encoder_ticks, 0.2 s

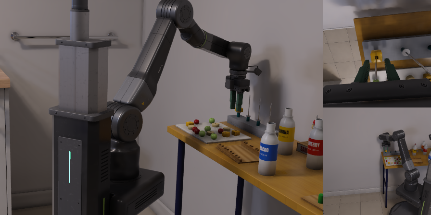R joints 15 43 63 0 74 25, 615 -221 891, 0 0 -100, -65 -76 0, 34. Torso joints 337. Base. Camera -1405 -837 1352, 88 41 -22, 43 -90 4
2224,2543,2759,2048,2889,2334,34,337,0,0,2048

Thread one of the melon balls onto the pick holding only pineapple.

2209,2502,2825,2049,2865,2377,34,337,0,0,2048
